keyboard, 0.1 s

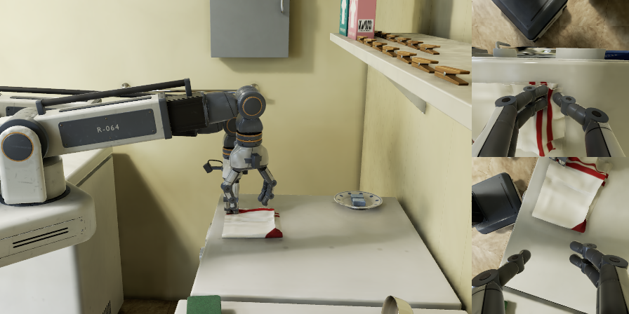R 28 450 1145, 0 100 9, 92 -3 38, 60, tips 0 -39 145, 12 38 146, -12 38 147. L -12 553 1356, -2 100 -6, 11 6 99, 7, tips 0 12 145, 12 -11 146, -12 -11 146. Camera 575, 0 28 96, 100 1 0

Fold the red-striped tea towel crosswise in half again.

L> r6 w2 z16 thumb 0 9 0 index 0 -8 0 middle 0 -8 0
